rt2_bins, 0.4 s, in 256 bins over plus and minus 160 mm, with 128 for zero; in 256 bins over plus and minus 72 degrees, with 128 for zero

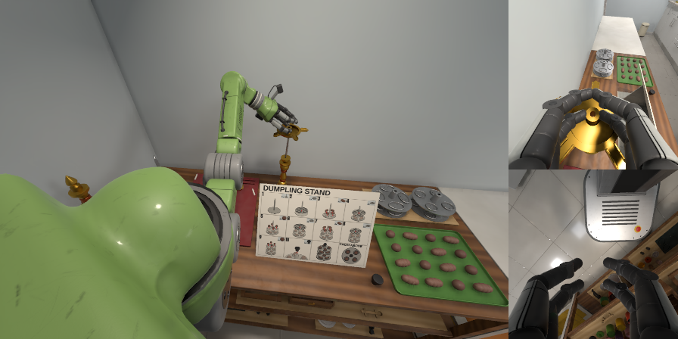R 193 -176 742, 0 0 -100, 0 100 0, 29, tips 18 -23 147, 18 23 146, -18 23 146, -18 -23 147. L 631 493 1211, 65 -50 -58, -61 -79 0, 0, tips 19 3 146, 18 -6 146, -18 -16 146, -18 15 146. Base. Head 50 42. Camera 88 66 1592, 48 57 -67, 77 -64 0

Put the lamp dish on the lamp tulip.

0 128 128 128 128 128 128 196 128 128 128 128 128 128 128 128 128 128 128 128 130 127 117 128 128 128 255 128 128 128 128 128 128 128 128 128 128 128 128 128 128 128 128 128
